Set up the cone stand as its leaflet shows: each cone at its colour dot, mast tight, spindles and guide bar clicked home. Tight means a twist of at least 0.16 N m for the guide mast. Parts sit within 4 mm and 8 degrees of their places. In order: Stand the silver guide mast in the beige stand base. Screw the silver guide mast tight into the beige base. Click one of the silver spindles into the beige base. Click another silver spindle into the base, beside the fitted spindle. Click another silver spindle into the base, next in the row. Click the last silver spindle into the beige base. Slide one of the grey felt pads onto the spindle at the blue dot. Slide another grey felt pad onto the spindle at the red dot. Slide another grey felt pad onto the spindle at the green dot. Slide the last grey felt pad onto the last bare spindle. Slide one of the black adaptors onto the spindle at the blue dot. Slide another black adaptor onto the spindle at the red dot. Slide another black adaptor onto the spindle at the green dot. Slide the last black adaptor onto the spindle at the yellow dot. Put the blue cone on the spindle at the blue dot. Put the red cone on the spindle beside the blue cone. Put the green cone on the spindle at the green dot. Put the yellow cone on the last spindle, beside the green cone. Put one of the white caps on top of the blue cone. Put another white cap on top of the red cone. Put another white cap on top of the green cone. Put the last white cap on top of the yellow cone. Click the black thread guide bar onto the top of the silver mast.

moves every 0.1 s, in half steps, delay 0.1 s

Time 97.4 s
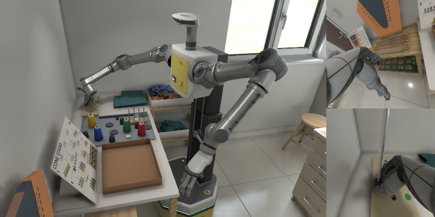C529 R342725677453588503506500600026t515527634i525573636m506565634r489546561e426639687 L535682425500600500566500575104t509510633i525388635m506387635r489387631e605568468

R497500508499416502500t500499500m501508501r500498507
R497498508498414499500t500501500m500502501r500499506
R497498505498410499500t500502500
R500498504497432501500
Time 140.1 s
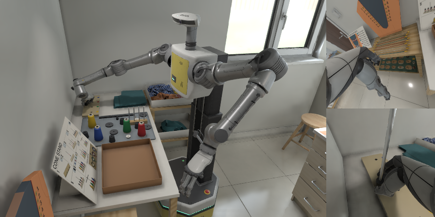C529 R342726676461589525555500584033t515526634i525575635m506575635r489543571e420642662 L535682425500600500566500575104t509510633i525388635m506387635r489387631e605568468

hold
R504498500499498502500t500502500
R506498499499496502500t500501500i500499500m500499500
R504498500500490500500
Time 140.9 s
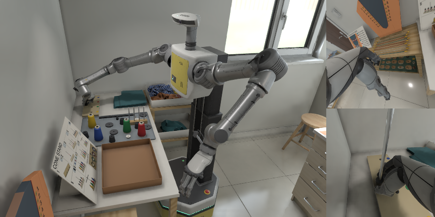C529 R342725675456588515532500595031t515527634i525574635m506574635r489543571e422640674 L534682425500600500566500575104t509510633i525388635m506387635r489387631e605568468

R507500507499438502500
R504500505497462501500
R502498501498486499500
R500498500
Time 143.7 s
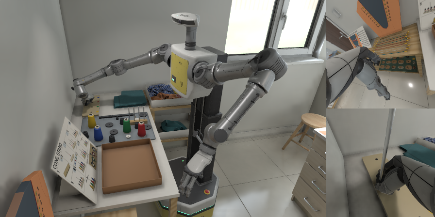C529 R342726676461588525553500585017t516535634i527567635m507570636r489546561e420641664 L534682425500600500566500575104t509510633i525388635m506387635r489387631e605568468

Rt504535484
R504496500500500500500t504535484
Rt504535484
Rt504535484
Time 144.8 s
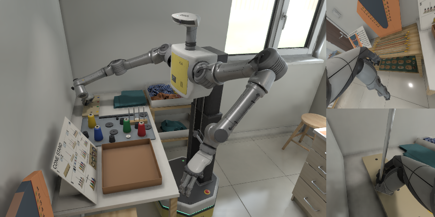C529 R342725676461589525553500585021t516533634i527569636m506571636r489546560e420642664 L535682425500600500566500575104t509510633i525388635m506387635r489387631e605568468

Rt500499500i500501500m500502500
Rt499494499i500505499m500505499r500499502
Rt499493500i499506499r500499506
Rt499495500m501502499r500499507
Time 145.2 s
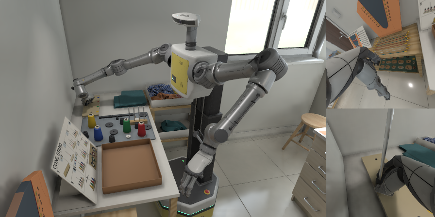C529 R342725675461588525554500584028t515529633i526573635m506575636r489546561e420642664 L535682425500600500566500575104t509510633i525388635m506387635r489387631e605568468

Ri500501501r500499506
Rr500499505
Rr500498504
Ri500499500r500499503
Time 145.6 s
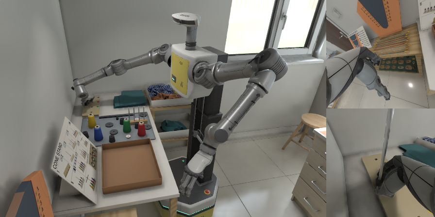C529 R342725675461588525554500584034t515526634i526576636m507576635r489544569e420642664 L535682425500600500566500575104t509510633i525388635m506387635r489387631e605568468

hold
hold
R503498502500494500500t500501500i500498499
R505498503502486501500t500506499i499496499m500497499r500500499
R503496507501462503500t500501500i499500500m500499500r500500501e507476568
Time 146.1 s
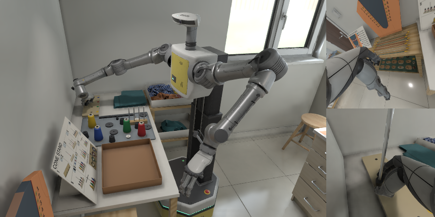C529 R342725675460588524552500585033t515526634i526575636m507576635r489543571e420641665 L535682425500600500566500575104t509510633i525388635m506387635r489387631e605568468

R504498509500432500500t500503500i500499500m500499500r500500499e511452599
R509502512499414497500t499497501i500502500m500501501r500500501e523444611
R509502512499400497500t500498500m500500501
R505500510498396499500t500498500i500501500
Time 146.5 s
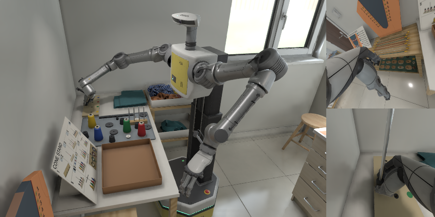C529 R342725676453588505509499600029t515529634i525573635m507575635r489543571e423633685 L535682425500600500566500575104t509510633i525388635m506387635r489387631e605568468

R505498508498412499500
R503498507498436499500
R502498504497466501500
hold
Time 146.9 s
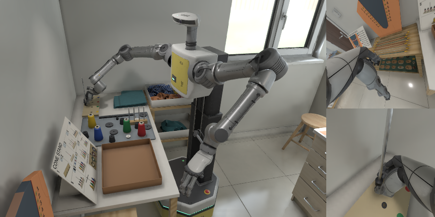C529 R343726676460589476447499585032t515527634i525574635m507575636r489543572e430624702 L535682425500600500566500575104t509510633i525388635m506387635r489387631e605568467

R500498500
R500498500500500500500
R502498501
hold
hold
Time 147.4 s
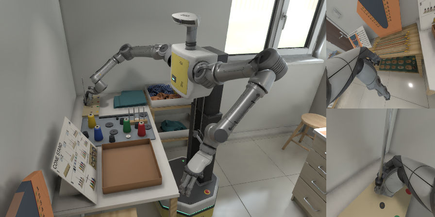C529 R343725676461588474444500583032t515527634i525574635m507575636r489543572e431624703 L534682425500600500566500575104t509510633i525388635m506387635r489387631e604568467

hold
R500498500
hold
R500498500
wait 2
Rm500498499
Rt500503500i500497500m500495499
R502500501500502500500t501504501i500496501m500494500
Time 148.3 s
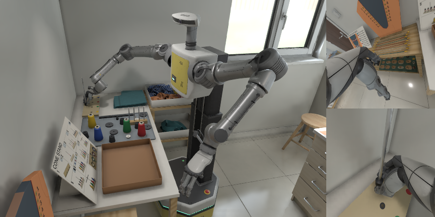C529 R343725676461588474444500583032t515527634i525574635m507574636r489543572e431624703 L535682425500600500566500575104t509510633i525388635m506387635r489387631e605568467

Ri500496500
R502498501500502500500t501504500i500495500m500501500
Rt501505500i500494500
R501498498500502500500t501505500i500499500
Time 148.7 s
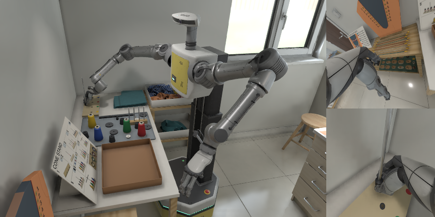C529 R343726677461588474445500583024t515530635i526570636m507571636r489543572e431624703 L535682425500600500566500575104t509510633i525388635m506387635r489387631e605568467

R501498498500504500500t501513496i499493497m499492497r500500498
R503498499500512500500t503527490i498486495m499484495r500500497
R503498499499522502500t504537483i497479492m499479492r500500497
R501498498499530502500t503532486i497482493m499483493r500500497
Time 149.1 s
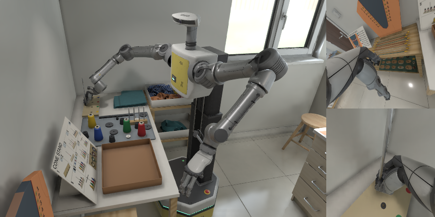C529 R343726676460588476449500586020t516534634i526569635m507570635r489544570e430624702 L535682425500600500566500575104t509510633i525388635m506387635r489387631e605568467

R501498498500534500500t504535484i496481493m499482492r500500497
R501496498500536500500t504535484r500500497
R500498500500538500500t504535484r500500497
R501498498500536500500t503534484i496480492r500501497
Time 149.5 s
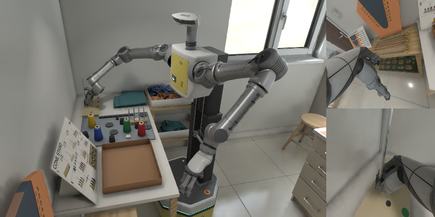C529 R343726676455588486470500596018t516535634i526568635m506570635r489544566e428627697 L535682425500600500566500575104t509510633i525388635m506387635r489387631e605568467

R503498499500534500500t503534484m499481491r500501497
R502498501500532500500t503533484r500501497
R505498503500528500500t503533485i497482493
R508498503500518500500t503533485m500479490r500501498
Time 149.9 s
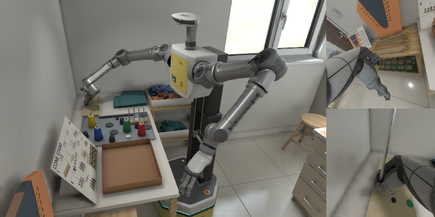C529 R342726676453588497494500600017t516536633i526566635m505570636r489545562e425631690 L534682425500600500566500575104t509510633i525388635m506387635r489387631e605568468

Rt503533485i497484493
Rt503533485r500502499
Rt503533485
R503498502500500500500t503533485
Rt503533485
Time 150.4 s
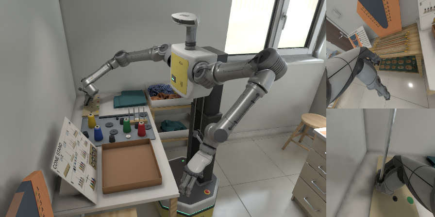C529 R342726676453588501501500600017t516535633i527566635m506570636r489547560e424632687 L534682425500600500566500575104t509510633i525388635m506387635r489387631e605568468

Rt502533485
Rt502533485
R502498501500500500500t502533485
Rt502533485
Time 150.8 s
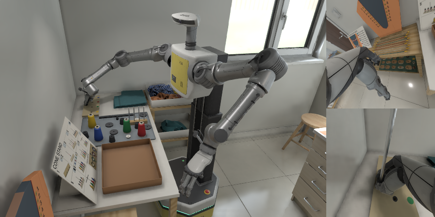C529 R342726676453588500501500600016t516536633i527566635m506570636r489547560e424632687 L534682425500600500566500575104t509510633i525388635m506387635r489387631e605568468

Rt502533485
Rt502533485
R502498501500500500500t502533485
Rt502533485
Rt502533485
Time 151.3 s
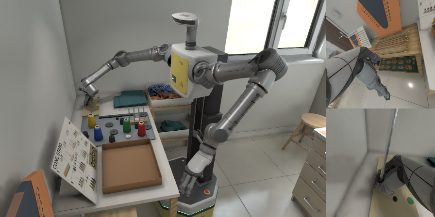C529 R341726676454589500499500600016t516536633i527565635m506570636r489547560e424632687 L534682425500600500566500575104t509510633i525388635m506387635r489387631e605568468

Rt502533485
Rt502533485
Rt500519493i498491497m500488495
Rt500502500i500499500m500499500
Rt500499500i500501500m500501500
hold
Rt500500499i500501500
Rt500499500m500501500
Rt499496500i500504500m500504500
